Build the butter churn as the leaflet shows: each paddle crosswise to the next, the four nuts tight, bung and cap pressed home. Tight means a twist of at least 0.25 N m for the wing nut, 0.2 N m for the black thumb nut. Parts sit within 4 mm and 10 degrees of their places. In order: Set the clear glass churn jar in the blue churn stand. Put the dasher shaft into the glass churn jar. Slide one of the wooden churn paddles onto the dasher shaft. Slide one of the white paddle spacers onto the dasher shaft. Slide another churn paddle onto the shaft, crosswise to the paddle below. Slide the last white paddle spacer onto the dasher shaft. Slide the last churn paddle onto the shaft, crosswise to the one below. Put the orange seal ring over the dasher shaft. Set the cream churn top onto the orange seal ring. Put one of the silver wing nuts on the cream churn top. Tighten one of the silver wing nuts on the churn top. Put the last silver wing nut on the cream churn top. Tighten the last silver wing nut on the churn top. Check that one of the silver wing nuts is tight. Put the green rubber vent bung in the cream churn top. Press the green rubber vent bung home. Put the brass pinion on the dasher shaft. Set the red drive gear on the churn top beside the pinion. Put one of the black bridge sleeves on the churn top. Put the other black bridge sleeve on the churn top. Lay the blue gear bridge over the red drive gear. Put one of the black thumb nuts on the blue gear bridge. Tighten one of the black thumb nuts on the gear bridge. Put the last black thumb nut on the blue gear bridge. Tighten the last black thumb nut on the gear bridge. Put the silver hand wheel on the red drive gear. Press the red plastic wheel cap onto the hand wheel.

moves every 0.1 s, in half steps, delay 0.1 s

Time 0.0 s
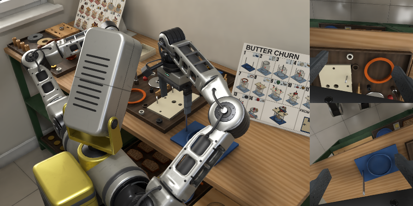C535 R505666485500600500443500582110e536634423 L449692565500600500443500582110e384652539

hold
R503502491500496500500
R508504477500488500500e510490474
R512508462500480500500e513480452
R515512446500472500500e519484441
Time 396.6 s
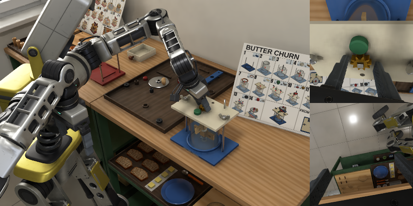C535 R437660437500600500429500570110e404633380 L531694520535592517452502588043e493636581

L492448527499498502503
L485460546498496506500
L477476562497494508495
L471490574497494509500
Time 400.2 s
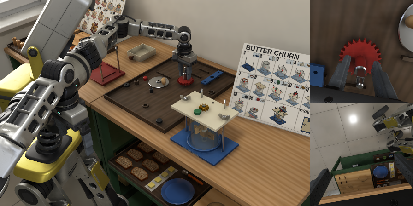C535 R437660437500600500429500570110e404633380 L520729626500600500430500571037e449659624

hold
L500502500500500500496
hold
L500504500500500500497
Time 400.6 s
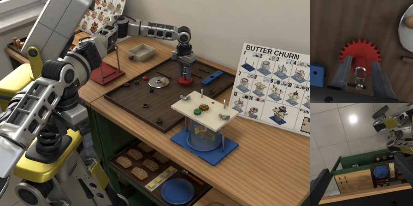C535 R437660437500600500429500570110e404633380 L520729626500600500430500571033e449659624

L501504498500500500495
L501504498500500500496
L501504498
hold
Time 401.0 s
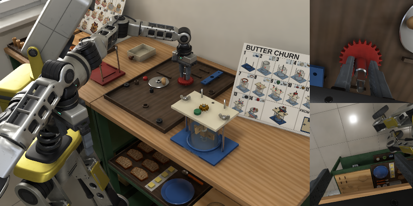C535 R437660437500600500429500570110e404633380 L520730626500600500430500571026e450659624

hold
hold
L500500500500500500474
hold
hold
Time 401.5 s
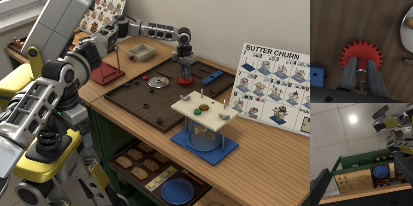C535 R437660437500600500429500570110e404633380 L520730626500600500430500571018e450659624

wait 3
L500494500
L500488500
L500478500
L500470500
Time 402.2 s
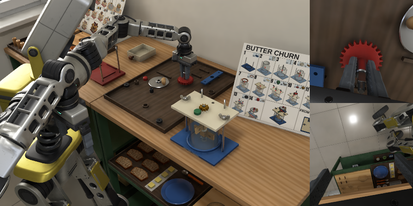C535 R437660437500600500429500570110e404633380 L520728626500600500430500571018e449659624

L501462498e494508500
L500454494
L498440487
L495430479
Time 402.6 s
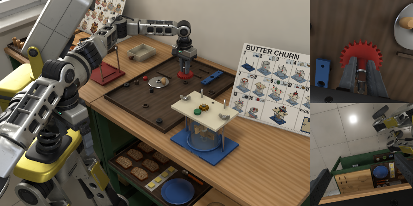C535 R437660437500600500429500570110e404633380 L520718625500600500430500571018e448660625

L497428467
L501434458
L502442443
L502448430
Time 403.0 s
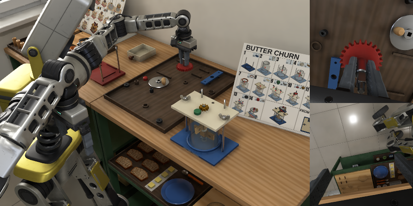C535 R437660437500600500429500570110e404633380 L519704615500600500430500571018e448659624

L502454424500502500500
L503458420
L503460420
L503460420498502499500
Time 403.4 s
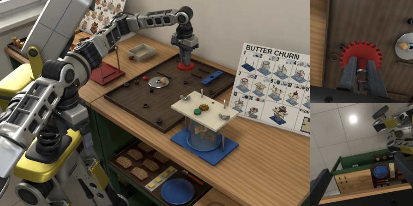C535 R437660437500600500429500570110e404633380 L520695598500600501431499572018e454656623

L506460419
L508458420
L510460419499502502500
L513462417e547462470
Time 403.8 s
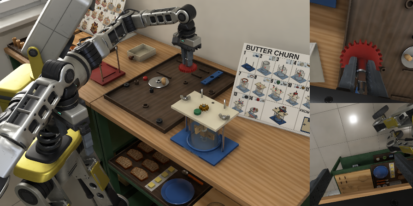C535 R437660437500600500429500570110e404633380 L521686580500600500432500573018e463651618

L513466417
L514468416
L516474416
L519476420e542464456
